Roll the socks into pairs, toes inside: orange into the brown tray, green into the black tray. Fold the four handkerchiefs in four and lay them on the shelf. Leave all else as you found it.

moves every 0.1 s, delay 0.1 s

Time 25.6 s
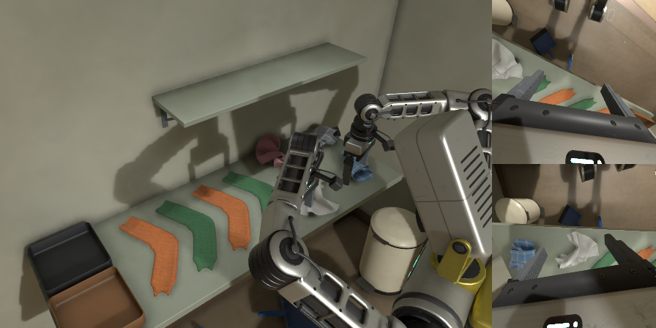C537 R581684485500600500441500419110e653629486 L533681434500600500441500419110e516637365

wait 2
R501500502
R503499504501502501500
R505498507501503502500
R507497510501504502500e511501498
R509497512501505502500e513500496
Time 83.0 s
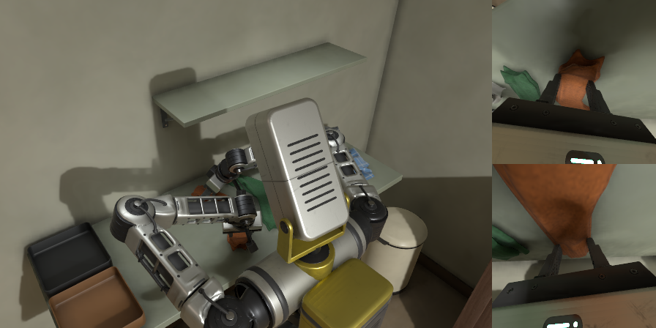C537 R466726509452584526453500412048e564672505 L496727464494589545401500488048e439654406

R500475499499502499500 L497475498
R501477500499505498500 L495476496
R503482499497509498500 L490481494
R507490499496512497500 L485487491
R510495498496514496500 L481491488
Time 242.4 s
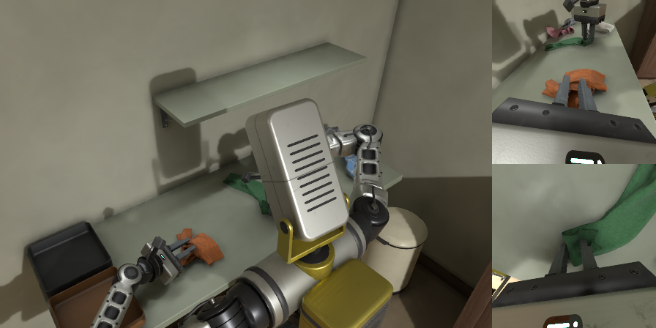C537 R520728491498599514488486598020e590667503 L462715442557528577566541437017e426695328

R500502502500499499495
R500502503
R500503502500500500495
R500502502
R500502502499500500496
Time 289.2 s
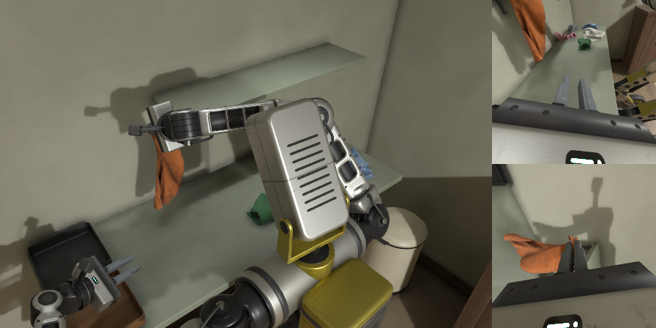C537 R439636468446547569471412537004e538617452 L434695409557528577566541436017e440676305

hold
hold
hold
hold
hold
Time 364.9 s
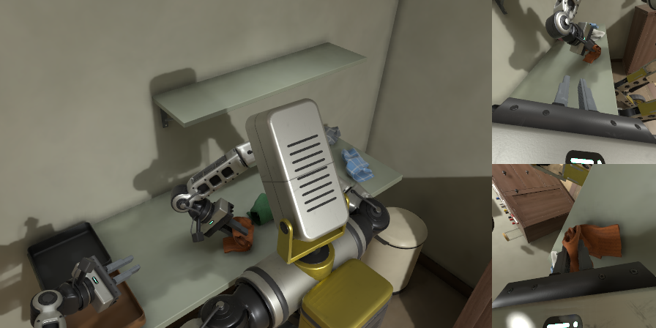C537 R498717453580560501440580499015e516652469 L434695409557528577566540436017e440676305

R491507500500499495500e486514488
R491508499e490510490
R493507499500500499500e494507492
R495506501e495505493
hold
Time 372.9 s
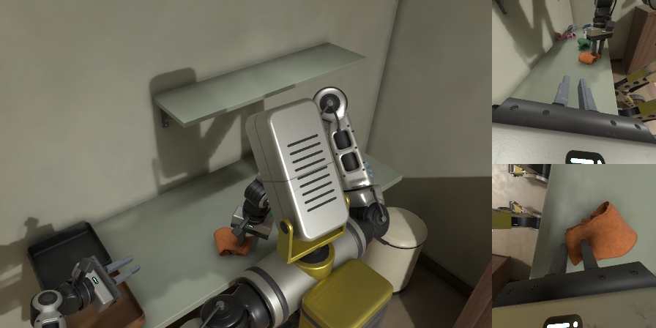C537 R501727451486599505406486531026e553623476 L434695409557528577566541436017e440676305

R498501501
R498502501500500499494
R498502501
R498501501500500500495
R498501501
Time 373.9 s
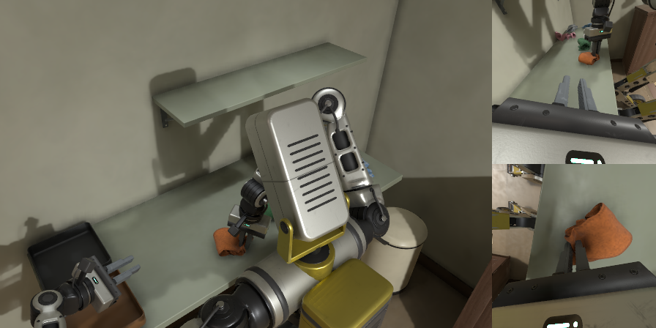C537 R499727452486599505406485531008e552623476 L434695409557528577566541436017e440676305

R498501501
hold
hold
hold
hold
R497494501500499501500
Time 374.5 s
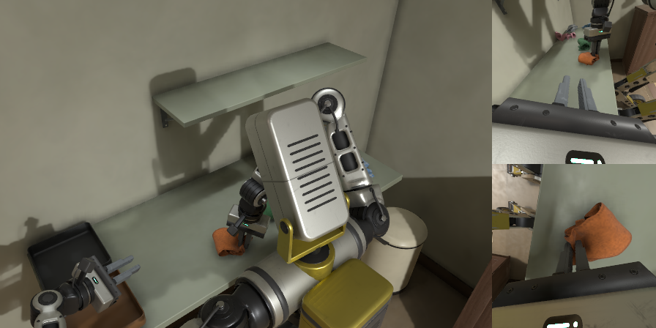C537 R499727452486599505406486531008e552624476 L434695409557528577566541436017e440676305

R495487502500497503500
R494480503501495505500
R494474503502494507500
R494471503502494508500
R495471503502493508500
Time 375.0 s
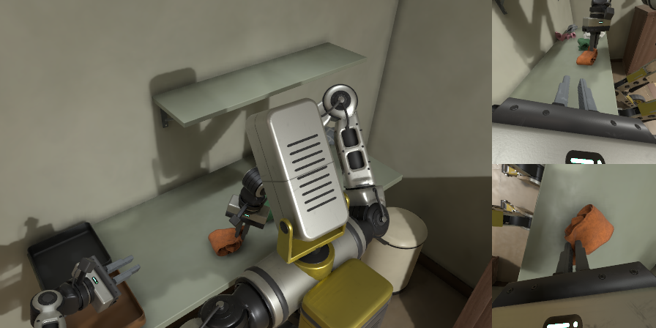C537 R496715453476597505406475522007e562622478 L434695409557528577566541436017e440676305

R496471503501493509500e528498503
R498471503501492509500e531500504
R500471503501492510500e533504506
R501471503500492510500e533512513
R502471504500492510500e532519517
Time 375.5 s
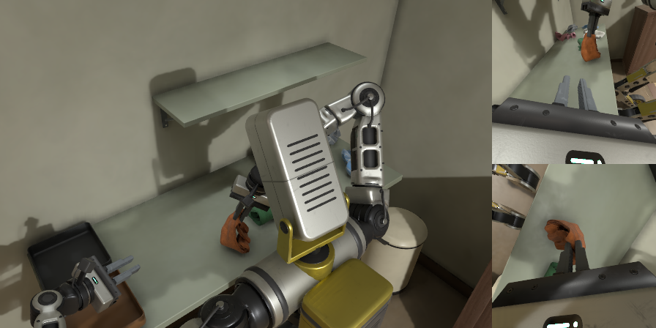C537 R495699455458591502410458508007e579624482 L434695409557528577566541436017e440676305

R502471505501492510500
R503471505501492510500
R503471505500492510500
R503471505500492510500
R502471504500492509500
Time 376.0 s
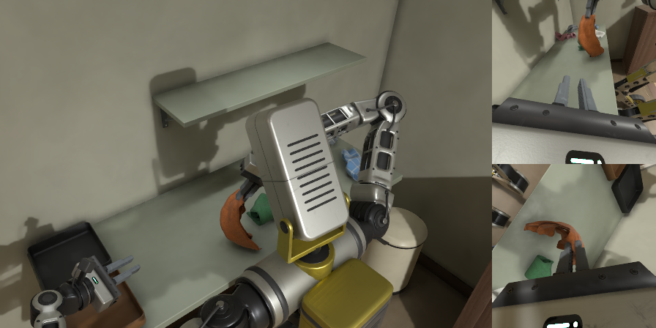C537 R497682458441581494419441494007e596634488 L434695409557528577566540436017e440676305

R502471504499492509500
R502471504498492509500e516513502
R503471504498492508500
R503470503498492508500
R503471504498492508500
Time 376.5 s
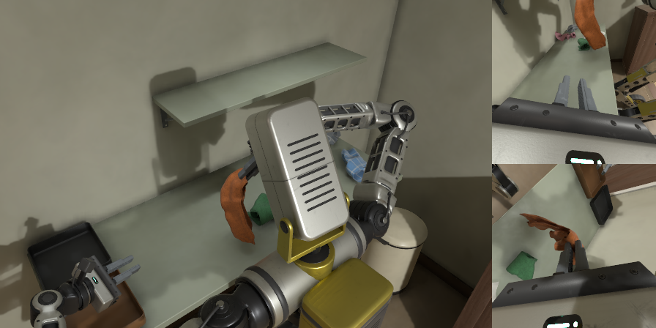C537 R498664460430569480433427484007e604642490 L434695409557528577566540436017e440676305

R502470504498492509500
R503471504498492508500
R503472504498493508500
R502477503498494507500
R502484502499495505500
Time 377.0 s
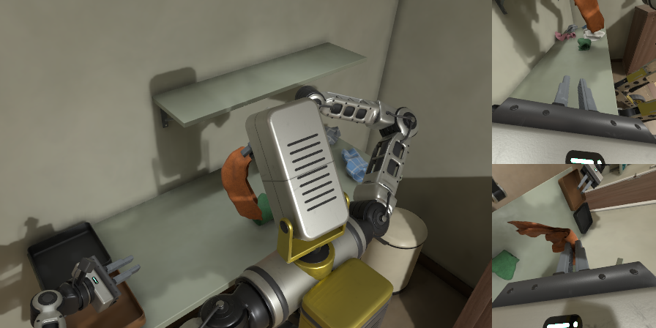C537 R500650462424557468447418478007e606647492 L434695409557528577566541436017e440676305

R501491501
hold
R499500500499500500500
Re501498498
R500501500
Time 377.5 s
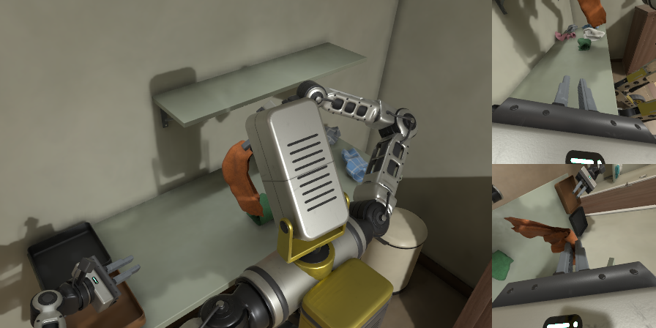C537 R500648462424556467448417478007e606647492 L434695409557528577566540436017e440676305

hold
hold
hold
hold
hold
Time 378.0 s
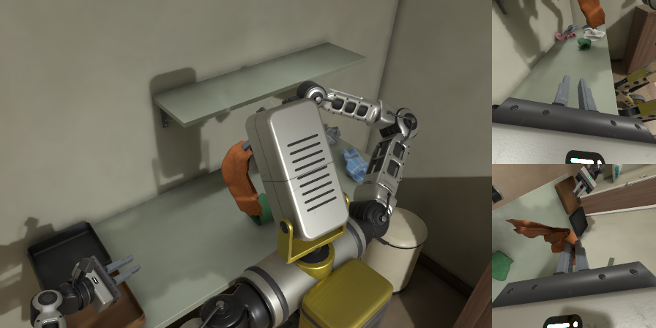C537 R500648462424556467448417478007e607647491 L434695409557528577566541436017e440676305

hold
hold
hold
hold
hold
R497505498501502499500
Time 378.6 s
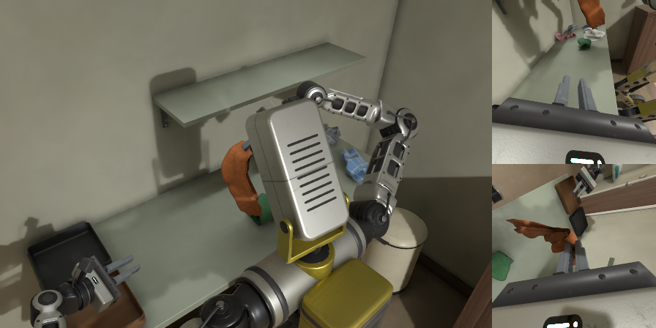C537 R500648462424556467448417478007e607647491 L434695409557528577566541436017e440676305

R494511497501505498500
R491517495501508497500
R489522494501510496500
R488524494501511496500
R488524495501511496500e492482493
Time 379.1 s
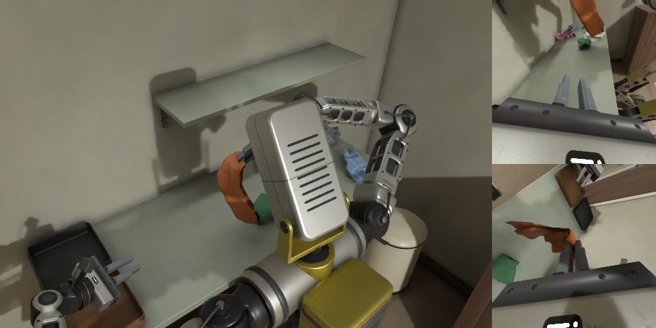C537 R494660459424562482440421487007e604642490 L434695409557528577566540436017e440676305

R489524495501511496500
R490525495501511496500
R491525496501511496500e484483494
R491525496501511496500e481485496
R491526497500511496500
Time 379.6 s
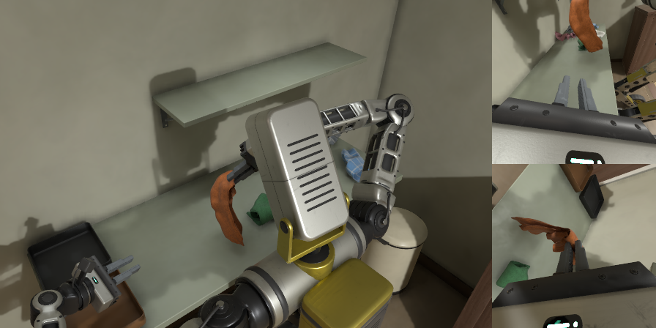C537 R489672457426567497433426497007e596632486 L434695409557528577566541436017e440676305

R492527497500511497500
R492525497500509497500e476487495
R490523497499507497500e473494501
R486521498499505498500e472497503
R483519499500502498500e472498502
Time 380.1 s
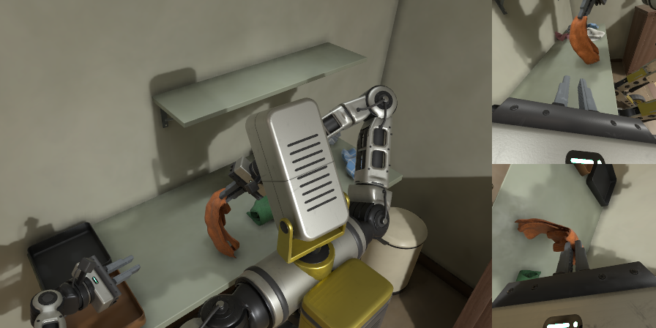C537 R483686455431571508429430508007e582626485 L434695409557528577566541436017e440676305

R480518502e472500501
R478517504500500498500
R477516504
R477516504500500499500
R478516504499500498500
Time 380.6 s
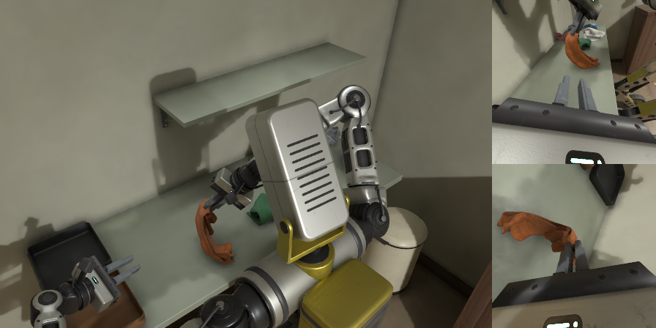C537 R469696457433574508426433508007e566627485 L434695409557528577566541436017e440676305

R478515504
R478515503500500499500
R478515503500500498500
R478515503500500498500e475507497
R478515503500500499500e476507496
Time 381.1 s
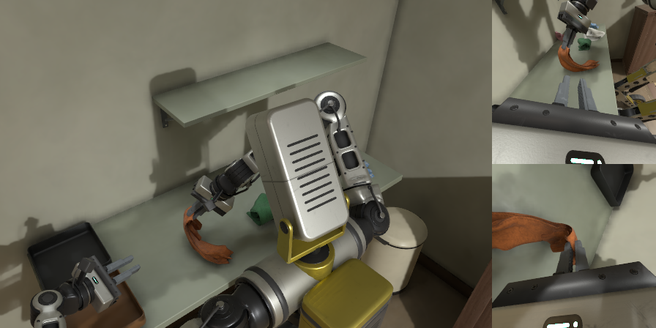C537 R458704458436577508424436509007e551632485 L434695409557528577566541436017e440676305

R478515503500500499500
R478515503500500498500
R478514503500500498500
R477514503500500498500
R477514503499499498500
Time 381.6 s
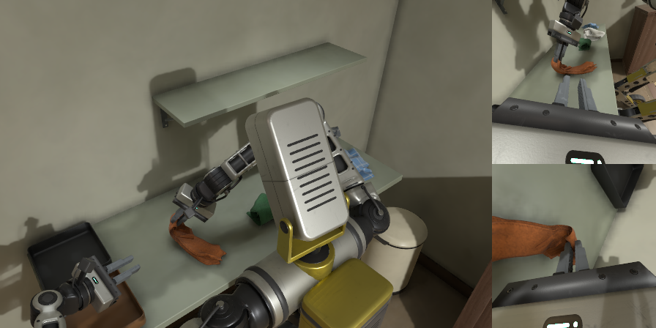C537 R446713460439579508422438509007e539638483 L434695409557528577566541436017e440676305

R477514503499499497500
R477513503500499497500
R477512503500498497500
R477512504500498496500
R478513504500498496500
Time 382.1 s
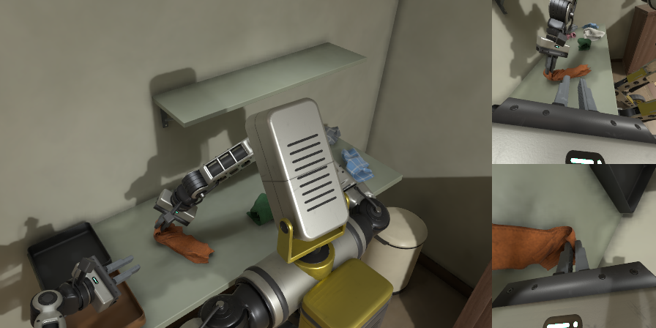C537 R433720462444583505417444507007e527649480 L434695409557528577566541436017e440676305

R482510502499498497500
R487506502499499498500
R493503501
hold
hold
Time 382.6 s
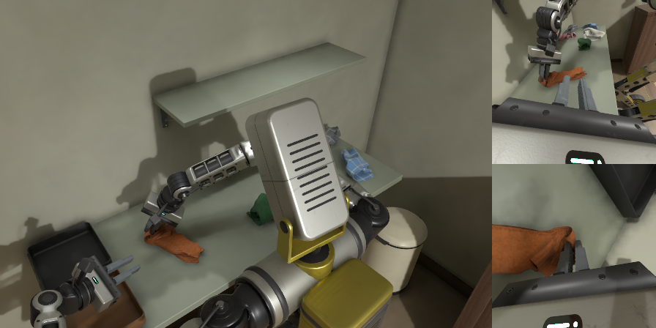C537 R427723462447585503415447506007e522656478 L434695409557528577566541436017e440676305

hold
R500500500501500500507
hold
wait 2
R500500500499500500512
hold
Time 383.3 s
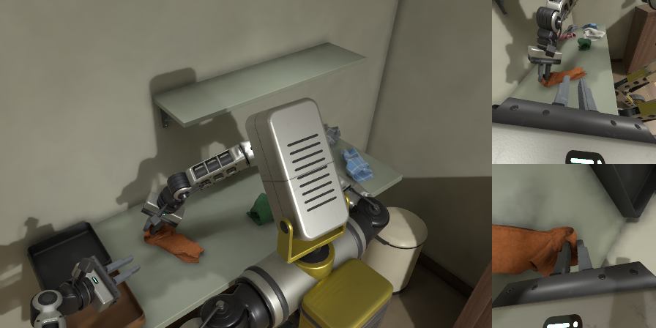C537 R427723462447585504415447505025e522656478 L434695409557528577566541436017e440676305

R500499500500500500508
R502496500
R506491500500500499497
R509479501500503496500
R512471500499505493510
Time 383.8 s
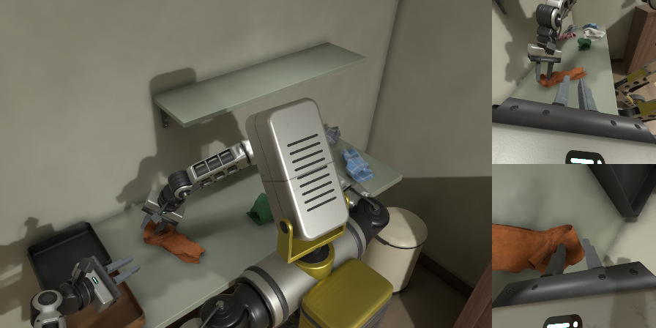C537 R429718462450586505414449507030e524652478 L434695409557528577566540436017e440676305

R514476498499506491500
R517488496499507491500
R520496492498508492500
R525498489497509491503e504486494
R528499485497510490500
